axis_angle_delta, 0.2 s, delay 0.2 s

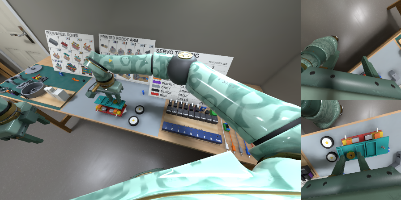R 495 83 122, 2 -1 -100, 48 88 0, 36. L 383 366 144, 0 0 -100, 100 4 0, 69. Base. Camera 134 -18 534, 60 -15 -78, -24 -97 0

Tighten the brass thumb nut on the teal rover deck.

right position: 0.0 0.0 -0.8; rotation: 0.29 0.96 0.00 1.1
left position: 0.0 0.0 0.0
base: 0.0 0.0 0.0
